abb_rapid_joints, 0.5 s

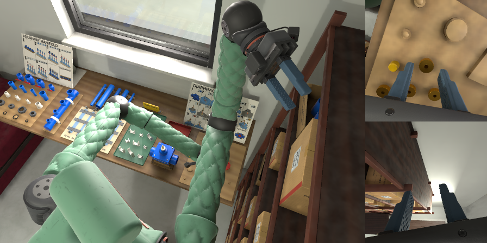R joints 86 -10 -2 106 40 89 73, 423 -308 1090, -63 -76 -13, 4 -20 98, 40. L joints 73 16 -111 98 -112 68 19, 619 -99 42, 0 0 -100, 95 32 0, 38. Torso joints 845. Base. Camera 46 -250 1482, 49 23 -84, 44 -90 1
T_ROB_R: MoveAbsJ [86.2,-9.8,-2.2,105.9,39.8,89.5,72.7], vmax, fine, tool0;
T_ROB_R: g_MoveTo 40.5;
T_ROB_L: MoveAbsJ [72.7,16.0,-111.1,98.3,-112.4,68.0,18.8], vmax, fine, tool0;
T_ROB_L: g_MoveTo 38.3;
Set_torso [844.9];
Set_base [0.0,0.0,0.0];

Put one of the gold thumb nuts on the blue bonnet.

T_ROB_L: MoveAbsJ [72.5,16.0,-111.2,98.2,-112.8,67.8,18.8], vmax, fine, tool0;
